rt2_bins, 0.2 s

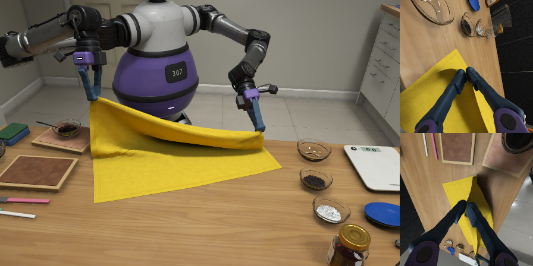R 408 -480 957, 30 -17 -94, -52 80 -31, 2. L 704 -81 840, 77 -35 -53, 40 -38 83, 1. Camera 1231 -802 1356, -64 56 -53, 65 76 2

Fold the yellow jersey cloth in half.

0 112 137 140 128 127 143 255 124 129 132 128 128 128 255
